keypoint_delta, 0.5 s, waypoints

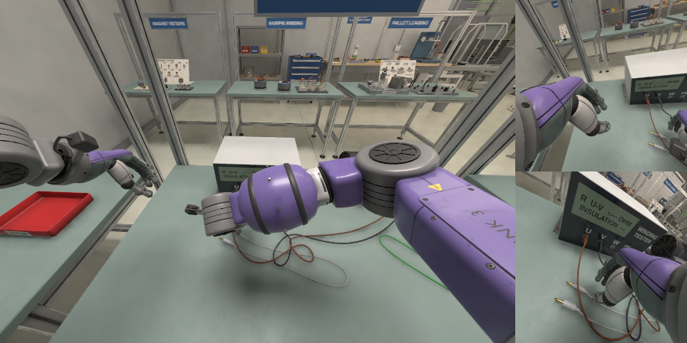R -49 461 308, -5 100 2, 42 0 91, 20, tips 15 30 124, 24 66 126, 6 65 125, -10 40 66. L -257 281 293, 36 93 11, 29 0 -96, 23, tips 15 -27 124, 24 -65 125, 6 -66 125, -10 -40 66. Base. Camera 521, 0 63 78, 100 0 0

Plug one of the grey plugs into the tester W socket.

R488546507503500508495500491t500508498i500496499m500494499r500500498 L500500500501500496498500505t500500500m500499501r500500500 B500500500
